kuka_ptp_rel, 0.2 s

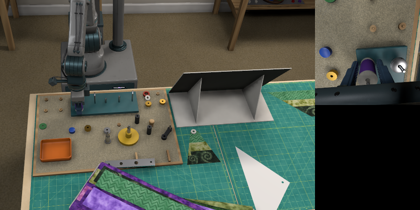R joints -5 5 -14 130 1 46 80, 401 -52 44, 0 0 -100, -100 0 0, 39. Torso joints 460. Base. Camera 1443 -17 1223, -65 18 -74, 16 98 9

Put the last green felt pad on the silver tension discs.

PTP_REL {A1 -0.17, A2 -2.25, A3 -0.01, A4 -1.36, A5 -0.78, A6 3.51, A7 0.70}
